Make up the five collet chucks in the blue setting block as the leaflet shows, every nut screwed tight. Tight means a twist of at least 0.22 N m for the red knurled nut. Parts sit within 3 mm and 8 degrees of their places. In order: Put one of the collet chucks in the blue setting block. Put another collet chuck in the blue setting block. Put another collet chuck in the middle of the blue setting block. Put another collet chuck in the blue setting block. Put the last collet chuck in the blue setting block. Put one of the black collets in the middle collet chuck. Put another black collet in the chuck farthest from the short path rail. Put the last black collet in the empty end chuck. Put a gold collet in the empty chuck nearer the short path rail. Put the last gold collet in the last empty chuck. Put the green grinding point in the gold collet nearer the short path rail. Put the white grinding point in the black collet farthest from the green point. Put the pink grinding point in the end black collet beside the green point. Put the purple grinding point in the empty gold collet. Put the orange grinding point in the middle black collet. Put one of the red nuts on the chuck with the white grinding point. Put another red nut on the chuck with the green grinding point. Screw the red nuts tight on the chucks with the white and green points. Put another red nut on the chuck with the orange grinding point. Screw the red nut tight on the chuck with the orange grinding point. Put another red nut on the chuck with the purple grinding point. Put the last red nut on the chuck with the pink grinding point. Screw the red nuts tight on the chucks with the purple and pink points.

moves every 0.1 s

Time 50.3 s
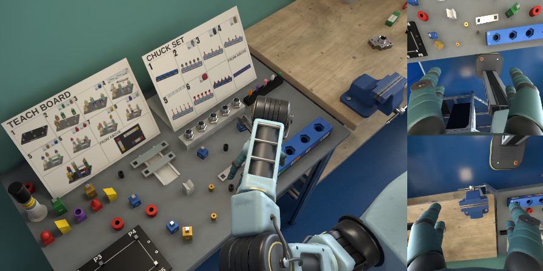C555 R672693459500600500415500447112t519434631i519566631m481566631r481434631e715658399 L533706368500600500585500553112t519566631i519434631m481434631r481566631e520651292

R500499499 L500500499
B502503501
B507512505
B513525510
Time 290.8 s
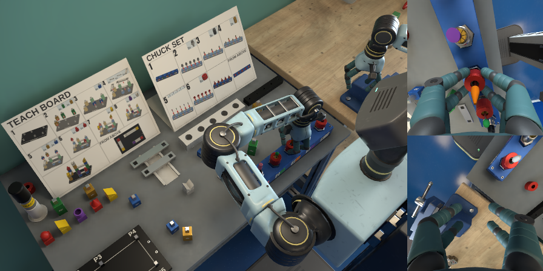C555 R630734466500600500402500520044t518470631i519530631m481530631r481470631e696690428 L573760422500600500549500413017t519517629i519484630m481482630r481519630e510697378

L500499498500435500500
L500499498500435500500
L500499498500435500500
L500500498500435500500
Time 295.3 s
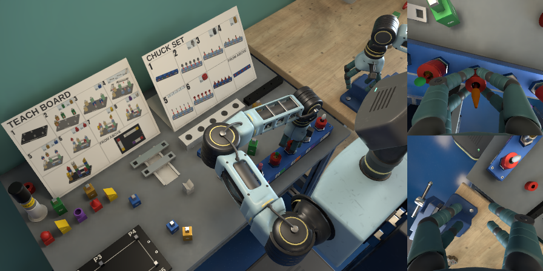C555 R630734466500600500402500520044t518470631i519530631m481530631r481470631e696690428 L573760422500600500565500576002t520509628i519491628m481486629r481516630e510697378

L501499498501529500500
L501499498500526500500
L501499498500525500500
L501499498500525500500
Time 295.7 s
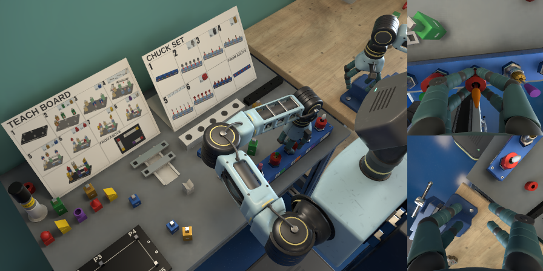C555 R630734466500600500402500520044t518470631i519530631m481530631r481470631e696690428 L573760422500600500586500552002t520509628i519491628m481486629r481516630e510697378

L500499497500526500500
L500499497500526500500
L500499497500526500500
L501499497500525500500
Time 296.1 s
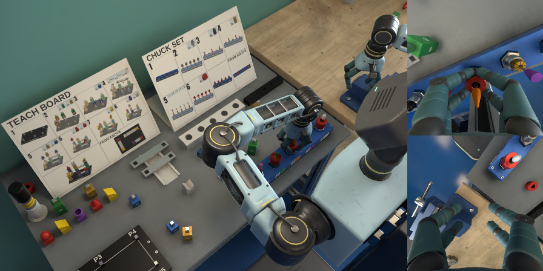C555 R630734466500600500402500520044t518470631i519530631m481530631r481470631e696690428 L573760422500600500597500523002t520509627i519491629m481487629r481516630e510697378

L501499497500526500500i500525484m500528484r500468482
L501499498500525500500
L501499498500520500500t498488494i500524486m500524486r500470484
L501499498500515500500t498489494i500523486m500523486r500471484
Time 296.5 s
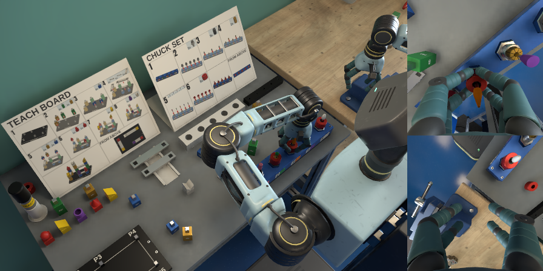C555 R630734466500600500402500519044t518470631i519530631m481530631r481470631e696690428 L573760422499600500600501496002t521508627i519490629m481489629r481516630e510697378

L501499498500511499500t498490495i500523487m500521488r500472485
L500499498500496500500
Lt497490495
hold
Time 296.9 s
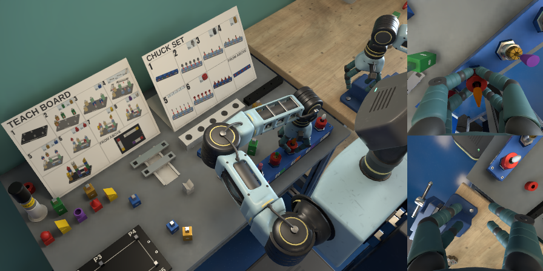C555 R630734466500600500402500520044t518470631i519530631m481530631r481470631e696690428 L573760422499600500600501498002t521508627i519490629m481489629r481516630e510697378

hold
hold
Rt500503500i500495500m500495500r500505500 Lt499492496i500520489m500518490r500476487
Rt500513497i500480495m500480495r500520495 Lt499504500i500505497m500504497r500490495
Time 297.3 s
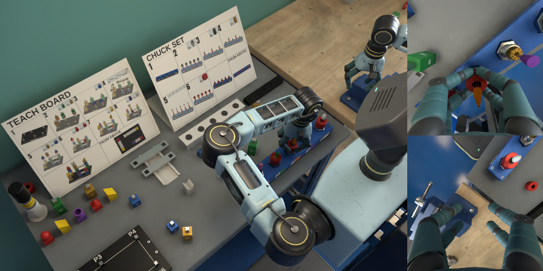C555 R630734466500600500402500520041t518472631i519528631m481528631r481472631e696690428 L573760422499600500600501498003t521508628i519490629m481489629r481516630e510697378

Rt500505499i500493499m500493499r500508499 Lt499517503i500487502m500487502r500508500
Rt500516495i500477492m500477492r500523492 Lt499521503i500481502m500481502r500514501
Rt500495502i500507502m500508502r500492502 Lt499522503i500478502m500479502r500515501
Lt498511501m500486501r500511501
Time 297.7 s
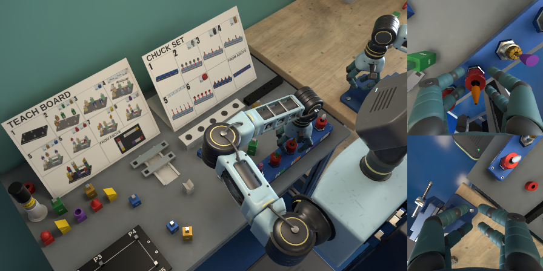C555 R630734466500600500402500520019t518481629i519515628m481515628r481485628e696690428 L573760421499600500600501498042t520530631i519472631m481472631r481528631e510697378

Rr500486504 L500500499t498503500i500494500m500495500r500504500
Rm500507502 Lt498499500i500500501
Lt499498500i500502500m500501500
hold
R497495498500498500500 L500494498i500501500
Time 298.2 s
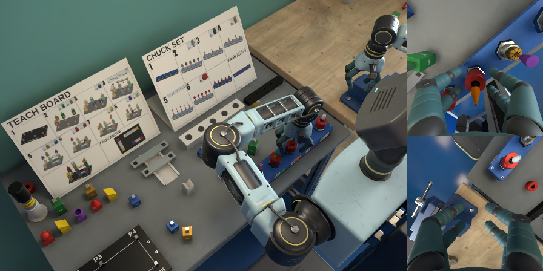C555 R630734466500600500402500520035t518474631i519525631m481526631r481474631e696690428 L573760422499600500600501498045t518530631i519470631m481469631r481530631e510697378

R492487499500494500500 L500484498
R479487500500487500500 L499468499
R463495501500479500500 L499453499
R448508502500469500500 L491448492500499500500
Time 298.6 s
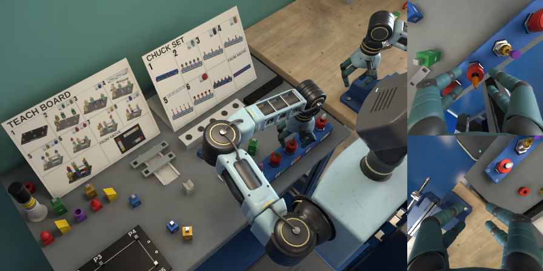C555 R624731467500600500400500506035t518474631i519525631m481526631r481474631e691693435 L573750422499600501600501498044t518530631i519470631m481469631r481530631e510693378

R441517503500462500500 L478453480500497500500
R438522503501456500500 L464465467500495500500
R438523502501452500500 L454478459499493500500
R438524501501450501500 L450488454499492500500
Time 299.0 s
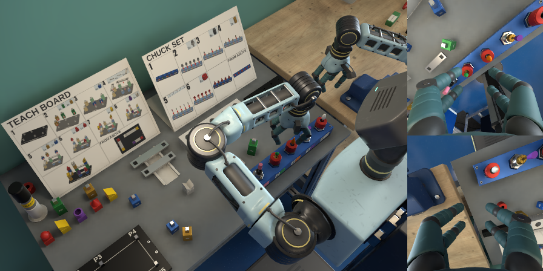C555 R603738469501600499410500456035t518474631i519525631m481526631r481474631e674701451 L562737413500600501600500503044t518530631i519470631m481469631r481530631e499687369

R439526502501449501500e445520525 L449494453499491500500
R444532502501450501500 L449496453499491500500
R450539502501452501500 L449496453498490500500
R461547501501456501500 L449496453498490501500
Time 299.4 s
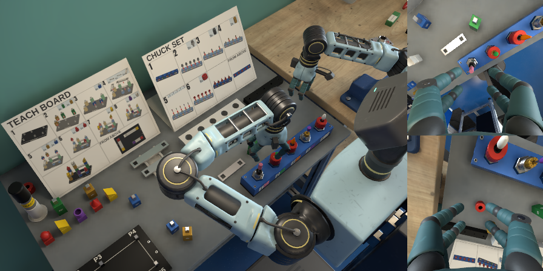C555 R582749470501600499452499412036t518474631i519525631m481526631r481474631e656708459 L544735397501600502599499514044t518530631i519470631m481469631r481530631e484688349

R473553500501462501500 L449495453498489501500
R485550500502471501500 L449495453499489501500
R494540500502480501500 L449496453499489500500
R499526500501488501500 L449496454499490500500
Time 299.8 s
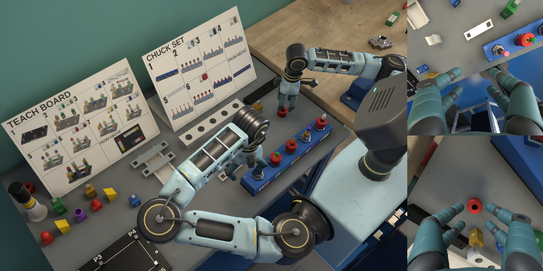C555 R574766471501600499490500401036t518474631i519526631m481526631r481474631e650715459 L525733381500600502596499527044t518530631i519470631m481469631r481530631e477690322

R501513500 L449496453498490500500
L449496454498490501500
R501501499 L449496453498491501500
L450497455499492501500
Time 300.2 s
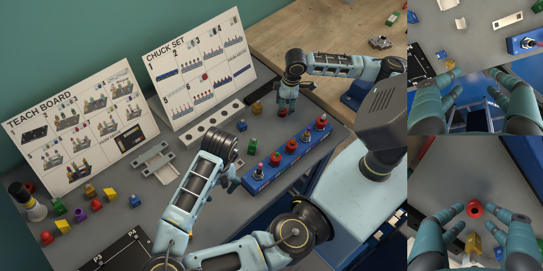C555 R574770471500600500495500400036t518474631i519526631m481526631r481474631e650716459 L507732365501600501593499538044t518530631i519470631m481469631r481530631e481694295

L452498456499493501500
L459502462499494501500
L470508472
L482510483499498501500
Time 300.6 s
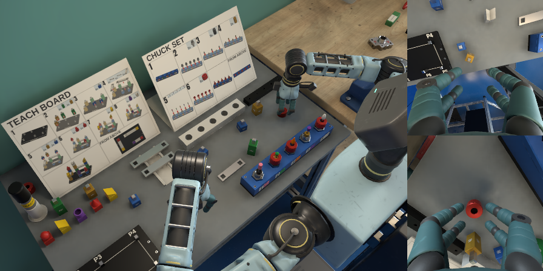C555 R574770470500600500494500400036t518474631i519526631m481526631r481474631e650716459 L491732352501600501590499544044t518530631i519470631m481469631r481530631e490696277

L492507492
hold
hold
hold
hold
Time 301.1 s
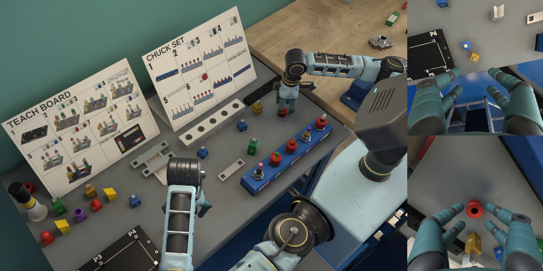C555 R574770470500600500494500400036t518474631i519526631m481526631r481474631e650716459 L489734350500600500589500545044t518530631i519470631m481469631r481530631e492696275

hold
R502500500 L502499500
hold
hold
R501499500
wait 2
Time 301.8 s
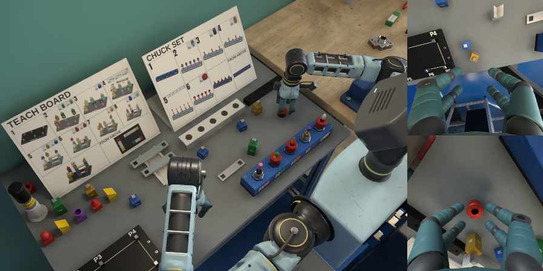C555 R574770471500600500494500400036t518474631i519526631m481526631r481474631e650716459 L489734350500600500589500545044t518530631i519470631m481469631r481530631e492696276

R501506500t500506500i500496500m500495500r500505500
R501512500
R501517500t500506500i500496500m500495500r500505500
R501516500501500501500t500506500i500496500m500495500r500505500
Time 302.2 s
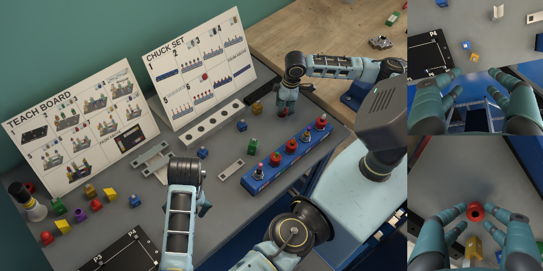C555 R574773471500600500494500400027t518479631i519522631m481522631r481478631e650717459 L489734350500600500589500545044t518530631i519470631m481469631r481530631e492696276

R501511499t500506500i500496500m500495500r500505500
R501505499t500506500i500496500m500495500r500505500
Rt500506500i500496500m500495500r500505500
Rt500501500i500496500m500499500r500505500
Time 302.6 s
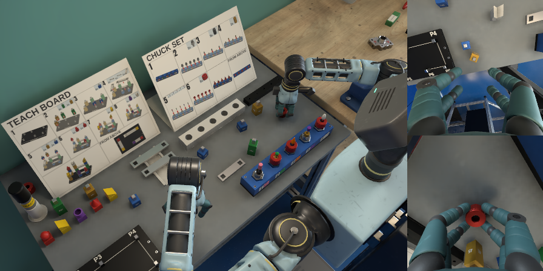C555 R575776471500600501494501400017t518485632i519518631m481518631r481483631e650718458 L489734350500600500589500545044t518530631i519470631m481469631r481530631e492696276

Ri500496501r500505500
Rt500504498i500497499m500495498r500503499
Rt500508497i500493497m500489496r500507497
R501499500t500511496i500488495m500485495r500512495
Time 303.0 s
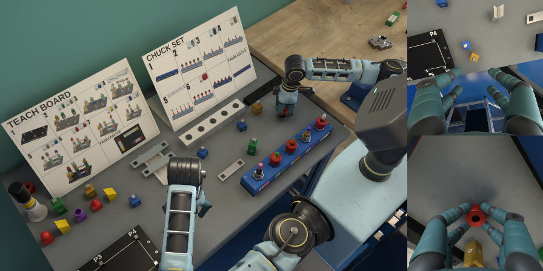C555 R575776471500600501494500400014t519486631i519517631m481517631r481485631e650718458 L489734350500600500589500545044t518530631i519470631m481469631r481530631e492696276

R500491500500498500500i500488495m500485495r500512495
R499481501500496500500
R494468505500489500500m500487495
R489459509500482500500
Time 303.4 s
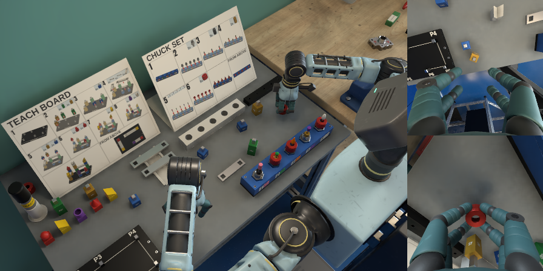C555 R574770472500600501500501400011t519488631i519516630m481515631r481486631e650716459 L489734350500600500589500545044t518530631i519470631m481469631r481530631e492696276

R481454515500475500500e475483508
R475453519500470500500e468481508
R470455523500467500500
R469456524500466500500
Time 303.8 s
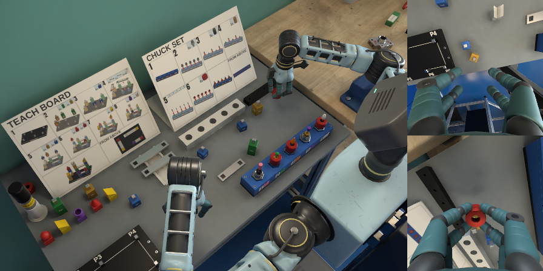C555 R566754478500600500534500406011t519488631i519516630m481515631r481487631e640710462 L489734350500600500589500545044t518530631i519470631m481469631r481530631e492696276

R470460524500469500500
R472464522501474500500
R478477518501482500500
R484488512501489500500
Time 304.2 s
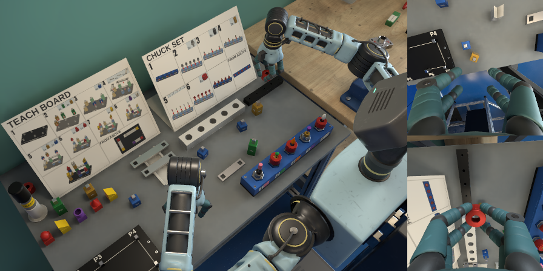C555 R555742487501600499563499422011t519488631i519516630m481515631r481487631e626704462 L489734350500600500589500545044t518530631i519470631m481469631r481530631e492696276

R492497507
R497500503501498501500
hold
hold
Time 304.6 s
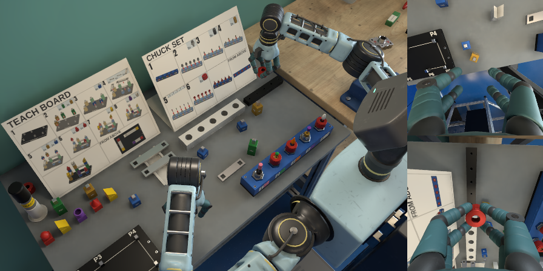C555 R553741488500600499567499425011t519488631i519516630m481515631r481487631e622703461 L489734350500600500589500545044t518530631i519470631m481469631r481530631e492696276

hold
B500502498
B498508491
B496517480
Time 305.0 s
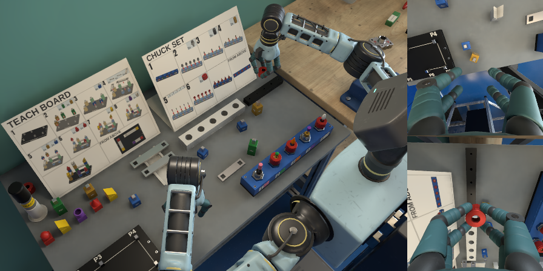C555 R554741488500600499566500425011t519488631i519516630m481515631r481487631e623703460 L489734351500600500590500544044t518530631i519470631m481469631r481530631e490696276

B495526469
B494535459
B493542450
B492549442
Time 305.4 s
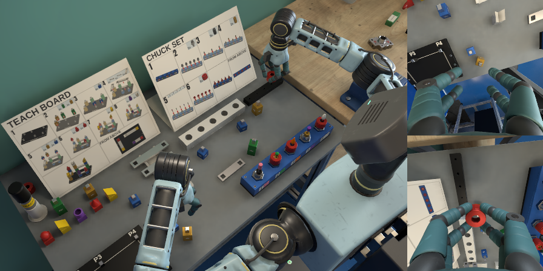C555 R562741482500600500556500417011t519488631i519516630m481515631r481487631e627703446 L481734353500600500594500533044t518530631i519470631m481469631r481530631e474696278

B491555436
B491559431
B491562427
B491564424
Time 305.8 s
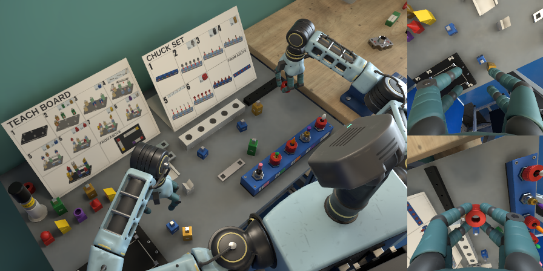C555 R573741469500600500539500408011t519488631i519516630m481515631r481487631e630703421 L468734359500600500599500514044t518530631i519470631m481469631r481530631e446696288

B491565424
Rt499507497i501489495m501488495r501511495 B491564425
Ri501489495m501488495r501511495 B491562428
Ri501489495m501488495r501511495 B491558432
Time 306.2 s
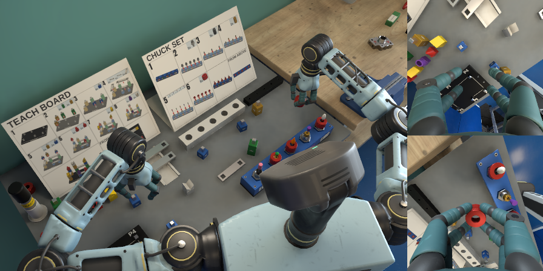C555 R582741453500600500517500401011t519488631i519515630m481515631r481487630e627703393 L455734369500600500600500491044t518530631i519470631m481469631r481530631e418696304

Ri501489496m501488496r501511496 B491553437
Ri501489496m501488495r501511495 B492547444
Ri501489496m501488495r501511495 L503499499 B493540452
Ri501489496m501488495r501511496 B494533462
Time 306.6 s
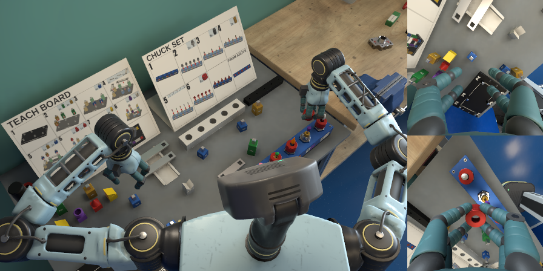C555 R586741439500600500500500400011t519488630i519516630m481515631r481487630e621703373 L447734378500600500597500474044t518530631i519470631m481469631r481530631e400696321

Ri501489496m501488495r501510496 B496524472
Ri501489496m501488496r501510496 B497515482
Ri501489496m501488496r501511496
R503500498500500500500i501489496m502488496r501511496
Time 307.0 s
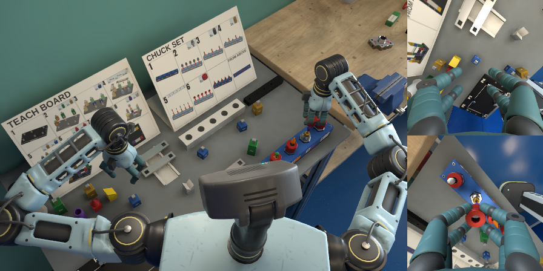C555 R587741435500600500494500400011t519488630i519516630m481515631r481487630e618703366 L445734382500600500595500469044t518530631i519470631m481469631r481530631e394696327

R502499498i502489496m502487495r502511496
Rt499507498i502489496m502487495r502511496
Ri502489496m502487495r502511496
Ri502489496m502487495r502511496
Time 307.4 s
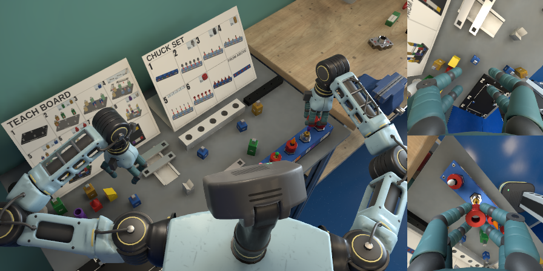C555 R588741434500600500494500400012t519488631i519516630m481515631r481487631e618703366 L446734381500600500595500469044t518530631i519470631m481469631r481530631e394696327

Ri502489496m502487495r502511495
Ri502489496m502487495r502511495
Ri502489496m502487495r502511495
Ri502489496m502487495r502511495
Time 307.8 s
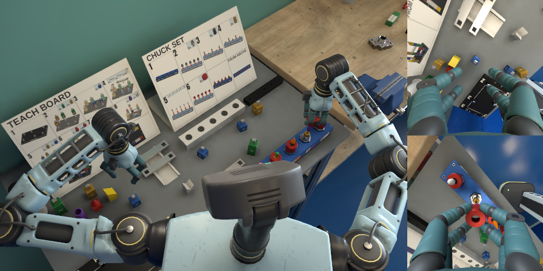C555 R588741434500600500494500400012t519488631i519516630m481515631r481487630e618703366 L445734381500600500595500469044t518530631i519470631m481469631r481530631e394696326

Ri502489496m502487495r502511495
Ri502489496m502487495r502511496
Ri502489496m502487495r502511496
R501503498i502489496m502487495r502511496
R500506497i502489496m502487495r502511495
R500509497i502489496m502487495r502511495
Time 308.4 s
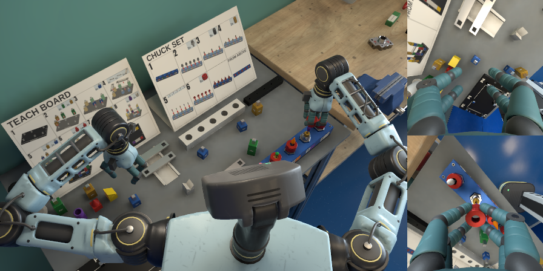C555 R588742434500600500494500400012t519488631i519516630m481515631r481487630e618703366 L445734381500600500595500469044t518530631i519470631m481469631r481530631e394696327

R500509497i502489496m502487495r502511495
Ri502489496m502487495r502511495
Ri502489496m502487495r502511496
Ri502489496m502487495r502511496
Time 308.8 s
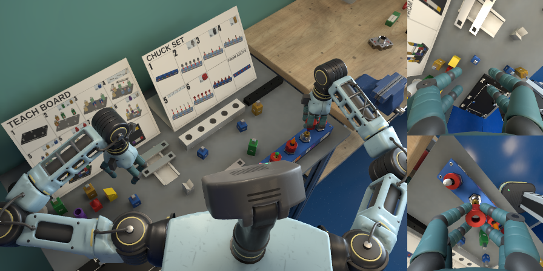C555 R588744434500600500494500400012t519488631i519516630m481515631r481487630e619704365 L445734381500600500595500469044t518530631i519470631m481469631r481530631e394696327

Ri502489496m502487495r502511496
R501500499i502489496m502487495r502511495
R501502499i502489496m502487495r502511495
R501510499501500500500i502489496m502487495r502511495
R501519499i502489496m502487495r502511495
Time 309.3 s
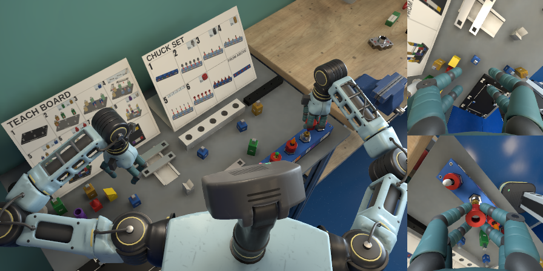C555 R588746434500600500494500400012t519488631i519516630m481515631r481487630e619705365 L445734381500600500595500469044t518530631i519470631m481469631r481530631e394696327

R501523499i502489496m502487495r502511496
R501523499i502489496m502487495r502511496
R501520499i502489496m502487495r502511496
R501517499i502489496m502488495r502511495
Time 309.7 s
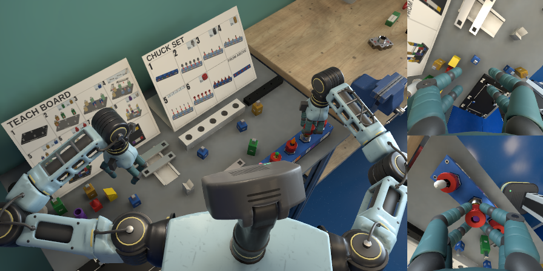C555 R588752434500600501494501400011t519488631i519515630m481514630r481487630e619708364 L445734381500600501595500469044t518530631i519470631m481469631r481530631e394696327

R502519500i502490497m502489496r502511495
R503520501t499508496m500489496
R502509501
R500503497
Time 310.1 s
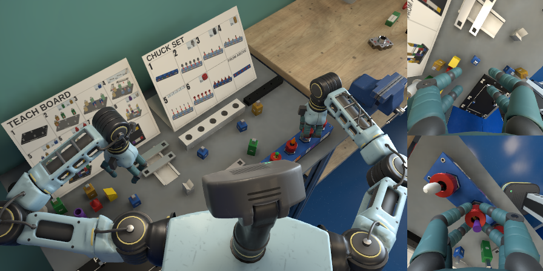C555 R588758435500600500494500400010t519488630i519515630m481515630r481487630e619710364 L446734382500600500595500469044t518530631i519470631m481469631r481530631e394696327

hold
hold
hold
R501500499
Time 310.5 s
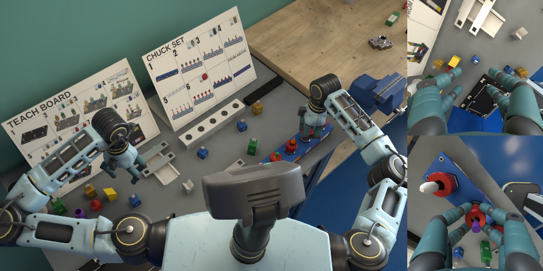C555 R588759434500600500494500400010t519488630i519515630m481515630r481487630e619711364 L445734381500600500595500469044t518530631i519470631m481469631r481530631e394696327

hold
hold
hold
Rt499507498i500489496r500510497
